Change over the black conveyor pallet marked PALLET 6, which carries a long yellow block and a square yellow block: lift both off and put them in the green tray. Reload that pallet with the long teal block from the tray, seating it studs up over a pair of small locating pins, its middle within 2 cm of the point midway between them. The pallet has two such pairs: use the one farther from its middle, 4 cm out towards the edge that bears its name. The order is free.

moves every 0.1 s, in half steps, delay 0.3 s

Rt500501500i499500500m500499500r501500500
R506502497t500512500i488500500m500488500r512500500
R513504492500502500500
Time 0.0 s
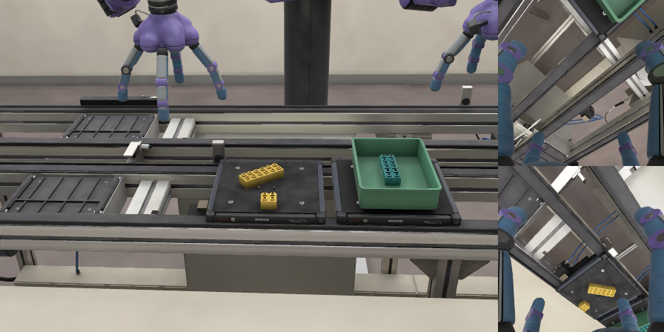C529 R456614548500600500600500496196t500390679i609500679m500609679r391500679 L628612543500600500400500504196t500610679i610500679m500390679r390500679

R520506487t500510499i489500499m500489499r511500499
R524508485500502500500t500506499i490500499m500490499r510500499
R526508486500504500500t500505500i489500500m500489500r511500500
R528508486500504502500t500506500i488500500m500488500r512500500
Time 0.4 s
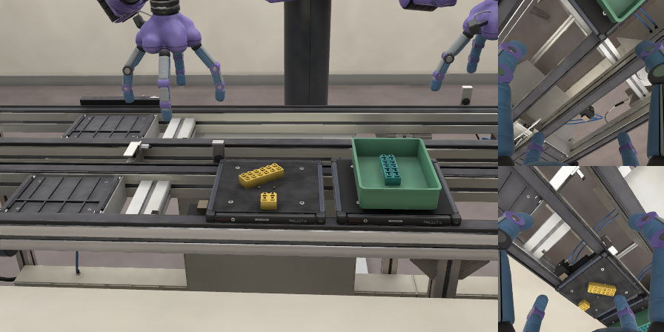C529 R457615547500600500600500495180t500400679i599500679m500599679r401500679 L628612543500600500400500504196t500610679i610500679m500390679r390500679

R528510484500504502500t500507500i487500500m500487500r513500500
R528514484498504500500t500508500i488500500m500488500r512500500
R521510489498502498500t500508500i488500500m500488500r512500500
R510504497t500509500i488500500m500488500r512500500
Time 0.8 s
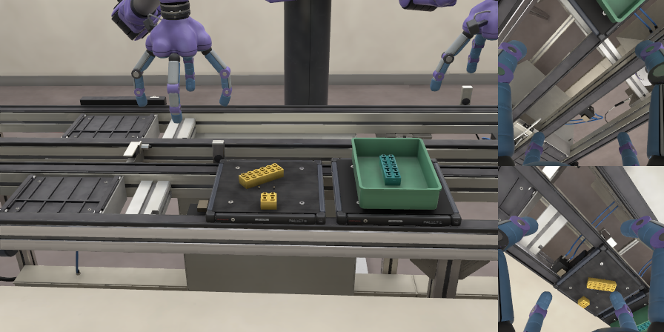C529 R464616543500600500600500493157t500409679i585500679m500585679r415500679 L628612543500600500400500504196t500610679i610500679m500390679r390500679

Rt500509500i488500500m500488500r512500500
R500500500t500510500i488500500m500488500r512500500
Rt500510500i488500500m500488500r512500500
Rt500512500i488500500m500488500r512500500
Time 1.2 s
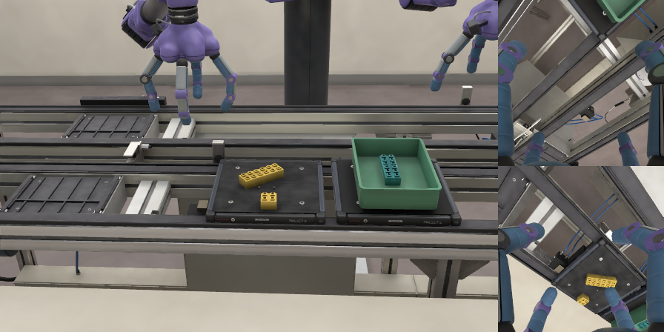C529 R467618541501600499600499491131t500420679i570500679m500570679r430500679 L628612543500600500400500504196t500610679i610500679m500390679r390500679

Rt500512500i490500500m500490500r510500500
Rt500512500i495500500m500495500r505500500
Rt500512500i497500500m500497500r503500500
Rt500501500i497500500m500497500r503500500
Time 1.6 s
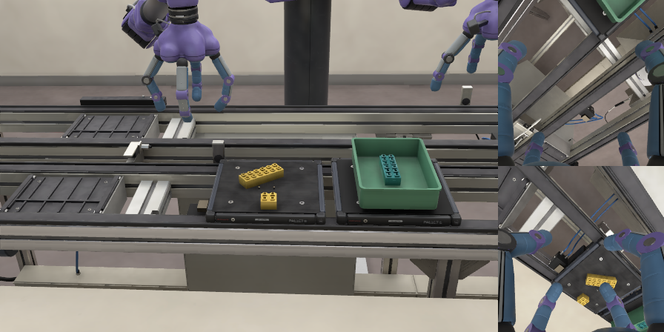C529 R467618541501600499600499491104t500433679i556500679m500556679r444500679 L628612543500600500400500504196t500610679i610500679m500390679r390500679

Rt500509497i482500495m500482495r518500495
R500502498t500501500i499500500m500499500r501500500
R503510494500502500500t500513498i486500496m500486496r514500496
R504518487t500501501i509500502m500509502r491500502
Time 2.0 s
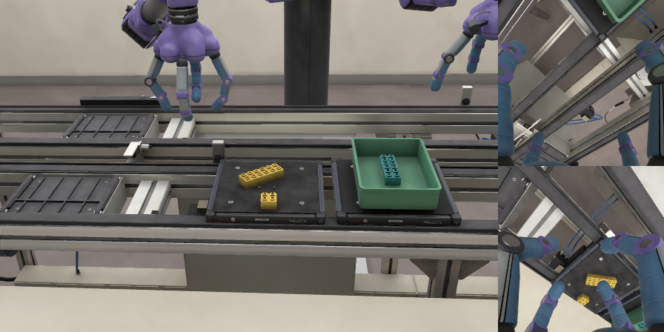C529 R467618541501600499600499491089t500443679i551500679m500551679r449500679 L628612543500600500400500504196t500610679i610500679m500390679r390500679

R505524481500504500500t500500501
R507526477
R507528475498504500500
R508532473498504502500
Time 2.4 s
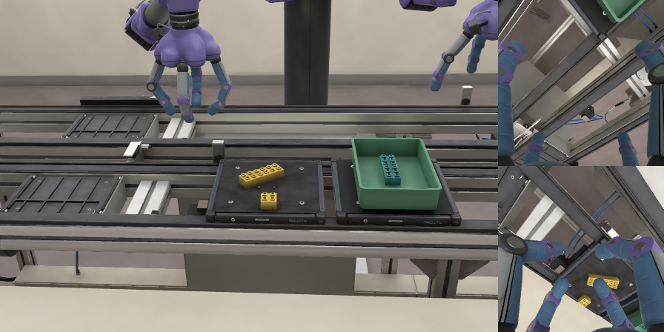C529 R468621539501600499599499490073t500451678i544500677m500544677r456500677 L628612543500600500400500504196t500610679i610500679m500390679r390500679

R512534470500504502500
R516534468500504500500
R524530468498504500500
R532526471498506502500
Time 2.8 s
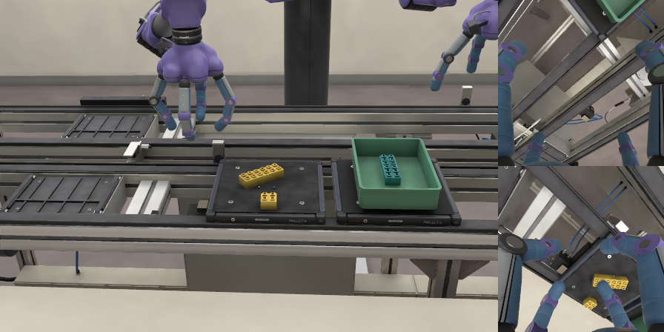C529 R469628534500600500599500487083t500449679i551500678m500551678r449500678 L628612543500600500400500504196t500610679i610500679m500390679r390500679

R541520474498506502500
R545518477498506500500
R548516479498504500500
R550516479498504500500
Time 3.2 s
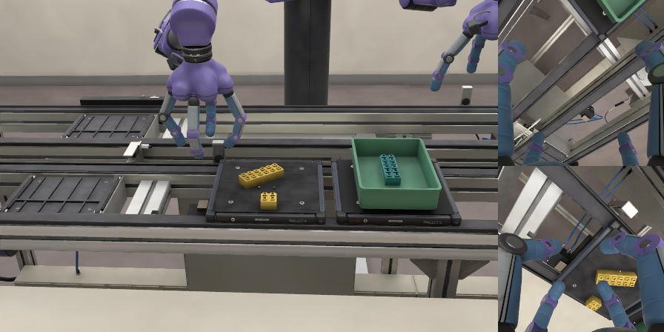C529 R475634527500600500599500483083t500449679i551500678m500551678r449500678 L628612543500600500400500504196t500610679i610500679m500390679r390500679

R550516481498506500500
R551514487
R548514493500504502500
R544512498500504502500
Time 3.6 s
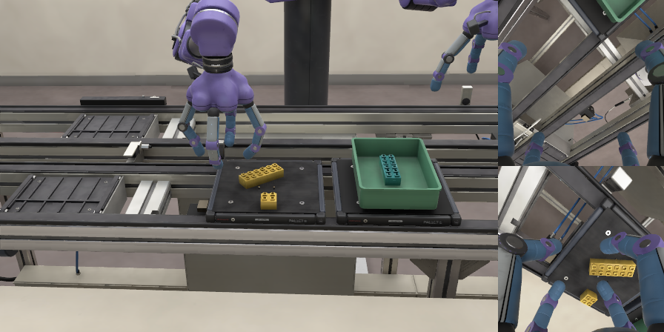C529 R485638522501600500598499479083t500449679i551500678m500551678r449500678 L628612543500600500400500504196t500610679i610500679m500390679r390500679

R539512503500504500500
R535510505
R531508504500502500500
R525506503498504500500
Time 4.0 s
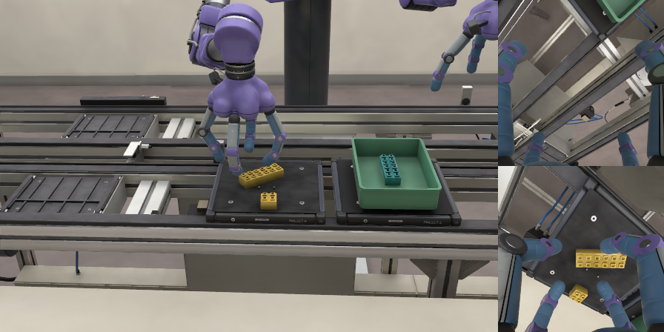C529 R495641521500600500597500476083t500449679i551500678m500551678r449500678 L628612543500600500400500504196t500610679i610500679m500390679r390500679

R512502502
R504500501500500500500
R500500500
hold
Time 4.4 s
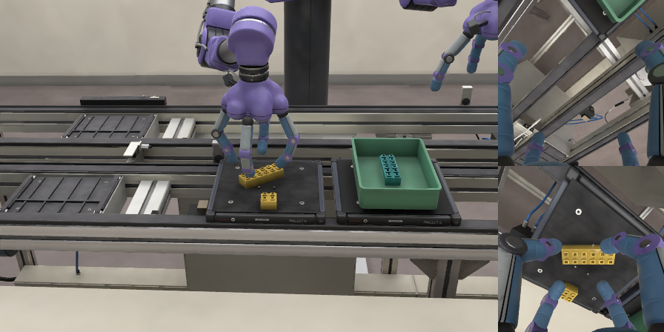C529 R501642522500600499597500474083t500449679i551500678m500551678r449500678 L628612543500600500400500504196t500610679i610500679m500390679r390500679

R498502500
R500506500
R500508500
R500510500
R500512500
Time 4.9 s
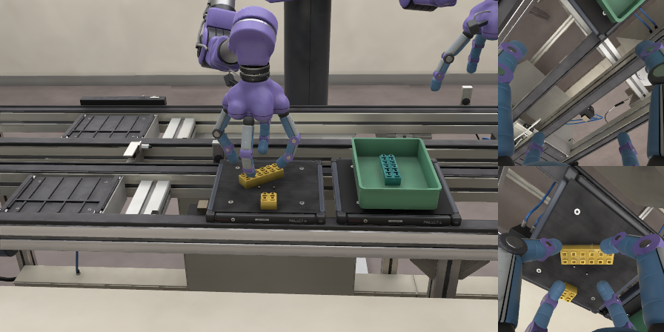C529 R502642522500600499597500474083t500449679i551500678m500551678r449500678 L628612543500600500400500504196t500610679i610500679m500390679r390500679

R500512500
R500512500
R500512500
R500512500
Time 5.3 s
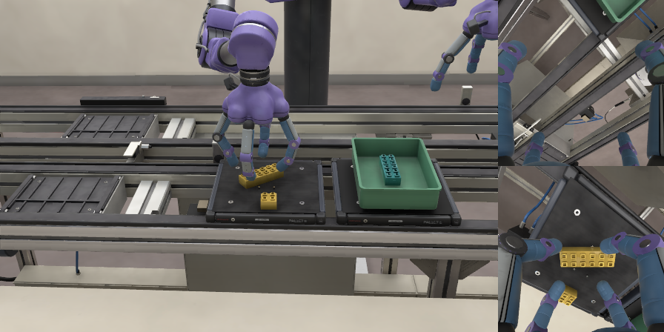C529 R501645522500600500597500474083t500449679i551500678m500551678r449500678 L628612543500600500400500504196t500610679i610500679m500390679r390500679

R500510498502498498500
R500510498
R500510500500500500500
R502512500
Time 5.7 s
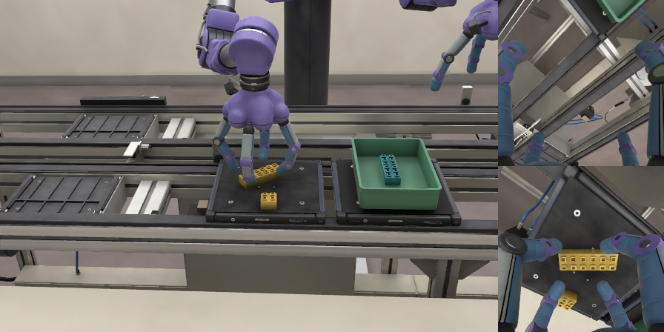C529 R501647521500600500597500474083t500449679i551500678m500551678r449500678 L628612543500600500400500504196t500610679i610500679m500390679r390500679

R502512498
R500510500
R500510500
hold
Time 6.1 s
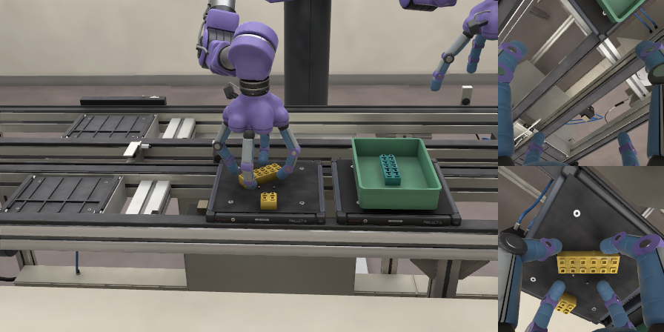C529 R502650521500600500597500475083t500449679i551500678m500551678r449500678 L628612543500600500400500504196t500610679i610500679m500390679r390500679

hold
hold
Rt500512500i490500501m500492502r508500502
hold
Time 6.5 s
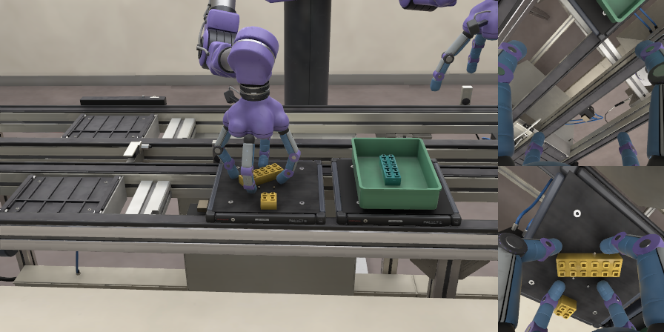C529 R502652521500600500597500475083t500449679i551500678m500551678r449500678 L628612543500600500400500504196t500610679i610500679m500390679r390500679

Ri490500500m500492502r508500502
Rt500503500m500491501r509500501
Rm500490500r510500500
Rm500489499r511500499
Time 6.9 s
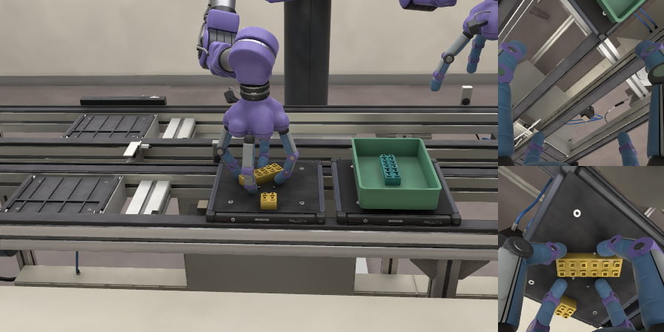C529 R502652521500600500597500475067t500459679i544500679m500546680r454500680 L628612543500600500400500504196t500610679i610500679m500390679r390500679

Ri499500500m500488498r512500498
hold
hold
Rm500496499r505500499
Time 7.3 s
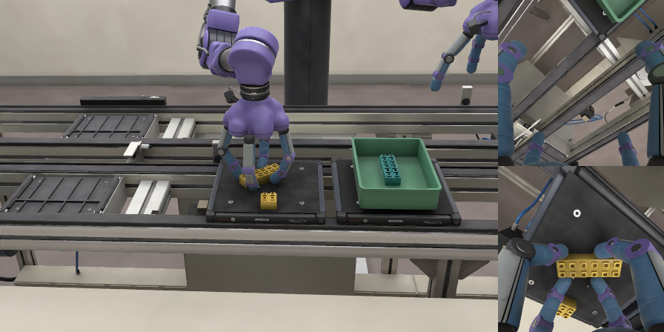C529 R502652521500600500597500475055t500460679i541500679m500534680r466500680 L628612543500600500400500504196t500610679i610500679m500390679r390500679

Ri498501500m500495498r507499498
Rm501493498r508499498
Rt500508499i491501499m501491498r509499497
Rt500513499i490501500m502490498r510498497
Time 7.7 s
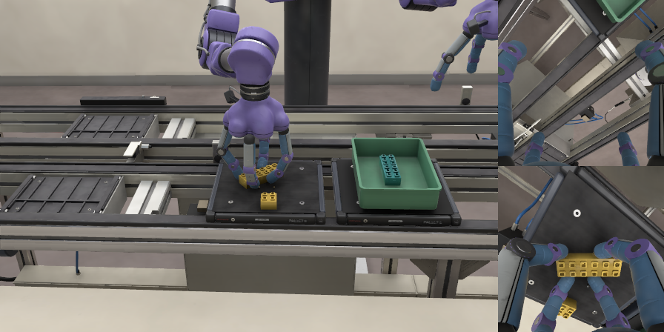C529 R502652521500600500597500475049t500460679i541500679m500529679r472501680 L628612543500600500400500504196t500610679i610500679m500390679r390500679

Rt500518497m503489497r511496496
Rt500520495i488502498m504488496r512495496
Rt500521492i485503495m505486494r513493494
Rt500521490i485504494m506485493r513490493
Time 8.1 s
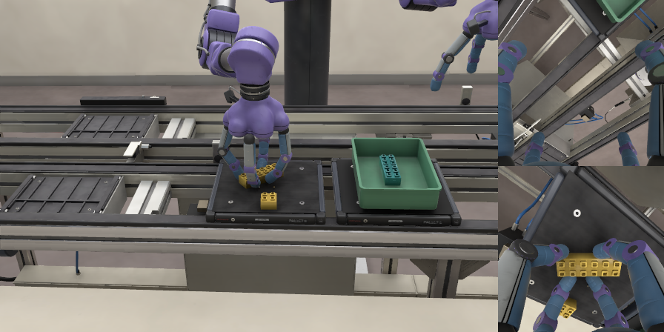C529 R502651521500600500597500475045t500462681i538499681m499527680r474502680 L628612543500600500400500504196t500610679i610500679m500390679r390500679

hold
hold
hold
hold
R502492500
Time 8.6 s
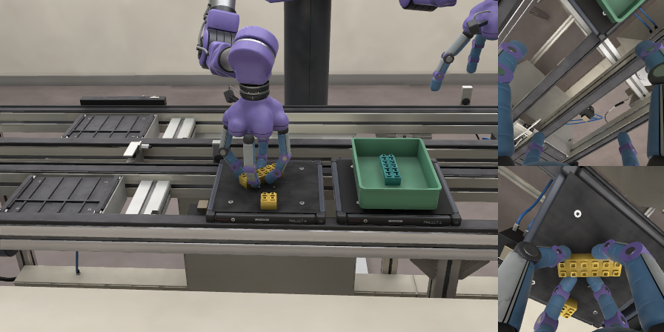C529 R501651521500600500597500475042t500465681i536499681m499527681r474503680 L628612543500600500400500504196t500610679i610500679m500390679r390500679

R502482500t500500497i498501497m502496496r502495498
R502472500t500500496i500502498m503497497r504492497
R502470500t500497496i502505498m504496497r506489496
R504466497500502500500i499508497m506494496r509488494
R507466495500506500500t500503498i496510497m507493496r511488494
R515468492498508500500t500508501i491510497m507492497r514490494
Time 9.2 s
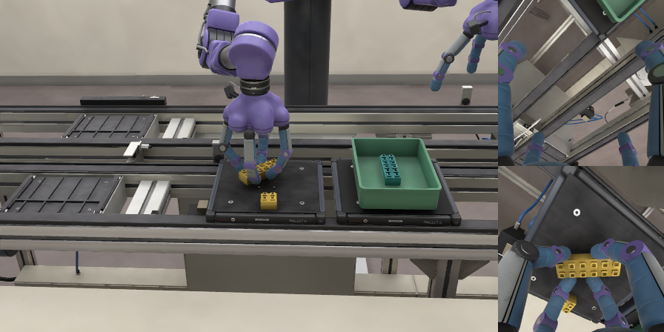C529 R502648521500600500597500475043t500464678i536497679m498527679r472502680 L628612543500600500400500504196t500610679i610500679m500390679r390500679

R523474491498508498500
R532478485498510498500
R536480483498510500500t500507499i493501500m501499501r505503499
R540482480498510500500t500510497i490502500m502499501r507504498
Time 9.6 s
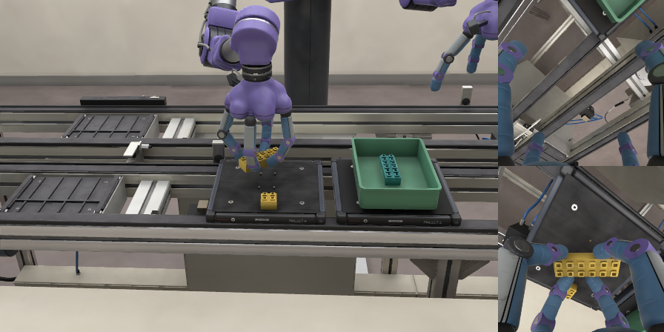C529 R503641520500600499596500471045t500461678i539499678m499525678r473498679 L628612543500600500400500504196t500610679i610500679m500390679r390500679

R542484480498512498500t500513496m503497501r510504497
R542486480498512498500t500513495i487503497m504494498r512499495
R544486482496512501500t500510495i487503494m505489495r514494493
R548486481496512501500t500506495i491505495m505486493r514487493
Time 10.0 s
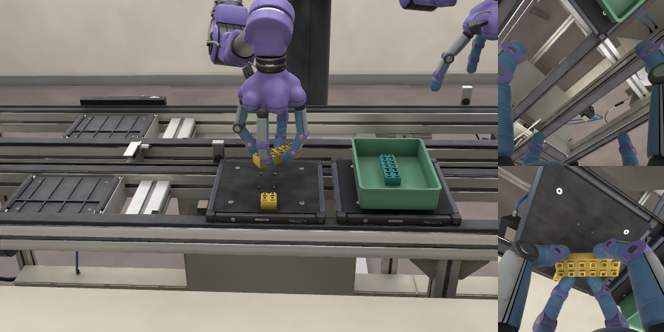C529 R510637517501600498594499465045t500463680i539499680m499527680r472501680 L628612543500600500400500504196t500610679i610500679m500390679r390500679

R550488483496512499500
R552490485496512499500
R553492487496512501500t500497502i502504499m500494497r502492498
R553496489496512501500t500497503i502507499m501492495r503489497
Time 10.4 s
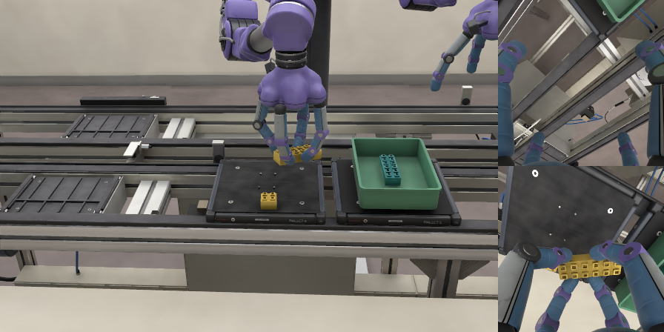C529 R520634513501600496590497457042t500468678i533498680m500529682r474507680 L628612543500600500400500504196t500610679i610500679m500390679r390500679

R553496493496514499500t500497504i503510499m501490495r505487497
R552498495496514499500t500501501i500513498m504490494r508487495
R554498494496512499500t500507499i496512498m507491496r511490495
R553498493496512499500t500513494i490510497m510493497r514494494
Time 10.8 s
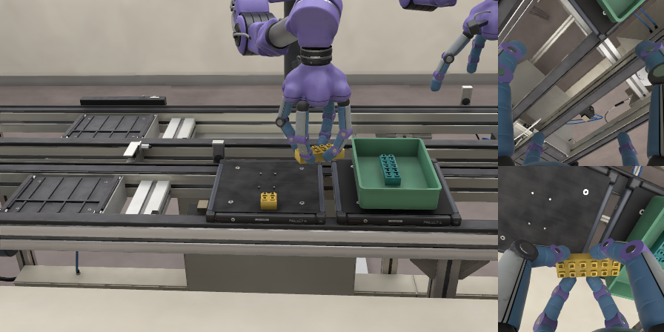C529 R532632509500600493585496448044t500463680i536497679m498526679r472501680 L628612543500600500400500504196t500610679i610500679m500390679r390500679

R551498493496512499500
R550498493496512499500
R547498491496510499500t500506496i489494498m504500501r505502499
R545500492498510500500t500508495i486491497m506499500r507502498
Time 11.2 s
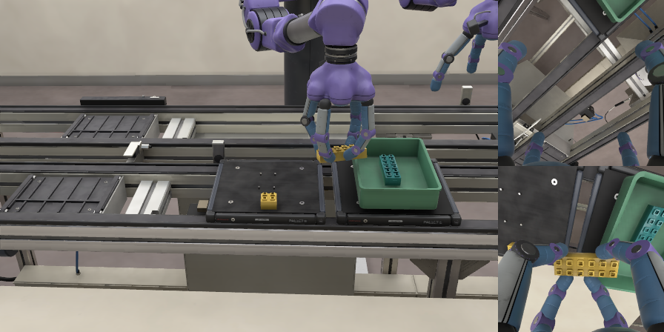C529 R544632507501600491579494439044t500460682i541503679m497524678r472497679 L628612543500600500400500504196t500610679i610500679m500390679r390500679

R543502492498510498500t500510494i486489496m508498500r509501498
R540504494496510499500t500510495i485494495m508495498r511497496
R534504495496510499500t500510497i487503495m506492496r511491495
R534506495498510498500t500508499i491513496m501489494r511487494
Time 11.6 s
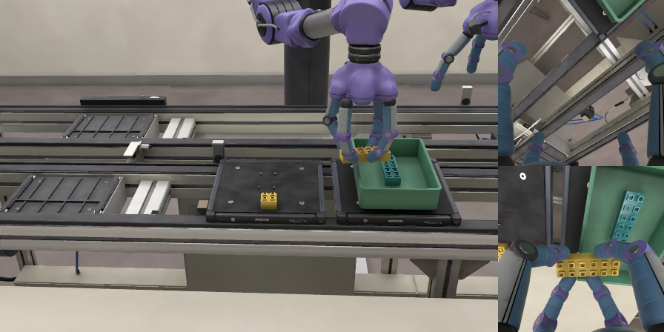C529 R554631505500599489574493433044t500464679i537497680m499527680r473503680 L628612543500600500400500504196t500610679i610500679m500390679r390500679

R533508493498508500500
R533508493498506500500t500499501i505512501m496496498r500493499
R531508494498504498500t500498501i509513502m497493498r501490498
R525506494t500497501i513513503m498490497r503487497
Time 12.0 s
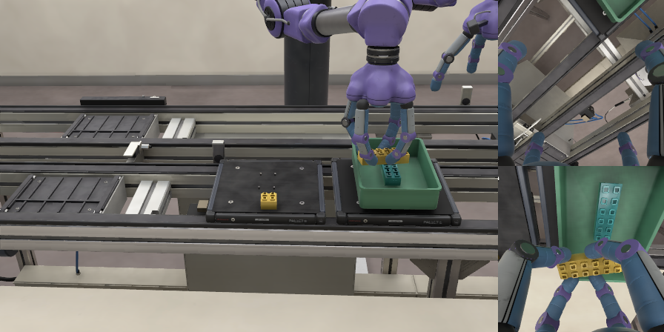C529 R562632504500599487568491427042t500466678i531491678m503528680r475505680 L628612543500600500400500504196t500610679i610500679m500390679r390500679

R520506495498500500500t500500499i510513501m502488496r507487495
R512502498t500504497i503511499m506489495r511489494
Rt500510495i493506498m509492496r514493494
hold
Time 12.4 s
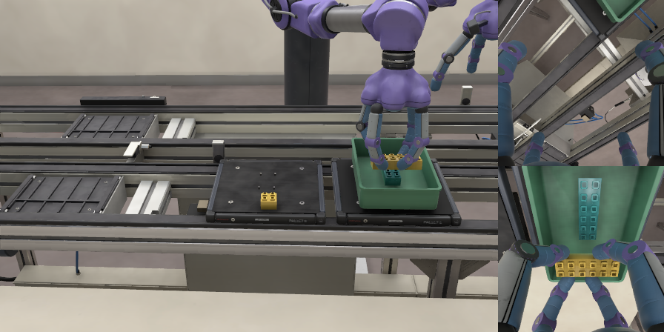C529 R569634503499599486566490425044t500462680i539501680m496525679r471499680 L628612543500600500400500504196t500610679i610500679m500390679r390500679

R502500500
Rt500510499m505504501r505505500
R500500500t500514497m506506501r507508499
Rt500518496m509506500r510508498
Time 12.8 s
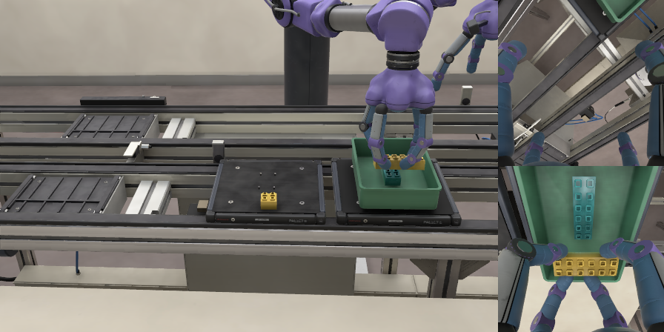C529 R570635502499599486566490425043t500460680i546506681m497523678r472497679 L628612543500600500400500504196t500610679i610500679m500390679r390500679

R500502500t500515495m510500498r512502496
R500504498t500509496m509492496r513492494
R500506498502500500500t500502497m506485494r511487494
R502508498
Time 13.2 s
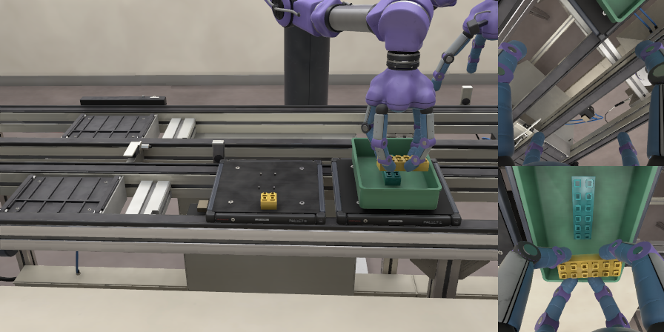C529 R571635502499599486566490425043t500469679i543507681m500532681r473508680 L628612543500600500400500504196t500610679i610500679m500390679r390500679

R502508498
R500510498502502500500t500496501r500491500
R500510498t500495502r500487500
R499510496t500494502m506491496r500487499
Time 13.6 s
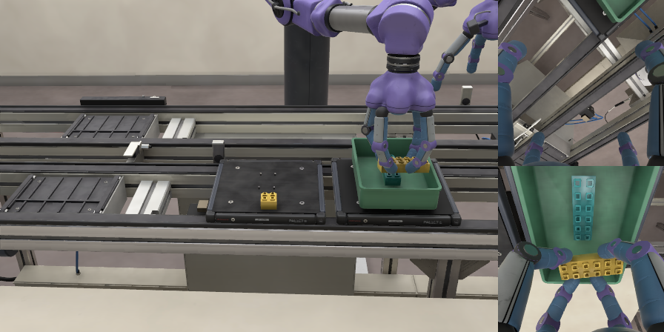C529 R571636502499599487566490425043t500469678i543504681m503531680r475508679 L628612543500600500400500504196t500610679i610500679m500390679r390500679

R500510498t500499500m507493497r502487498
R498510498502500500500t500505497m508495497r504489496
R500512498t500512495i492506497m508495498r507492496
R500510498502500500500
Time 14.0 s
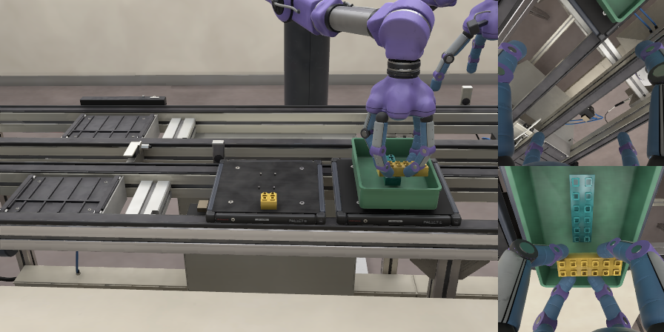C529 R571638501499599488565491425047t500460681i543503681m501527679r473500680 L628612543500600500400500504196t500610679i610500679m500390679r390500679

R500512500
R500510500t500506499r504503500
R500510500t500510498r506504500
R500510500t500514497r509504499
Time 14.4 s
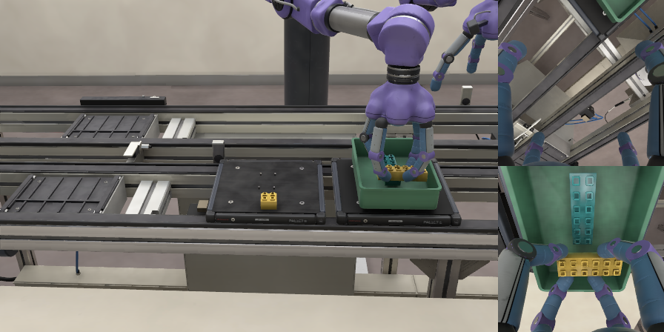C529 R571641501499599489565492425048t500460680i543503681m502527679r472498679 L628612543500600500400500504196t500610679i610500679m500390679r390500679

R500512500t500515496m506491496r511501497
R500514500t500514495i491503497m505489495r512496495
R500512500t500510495m504488495r512490494
R500510500
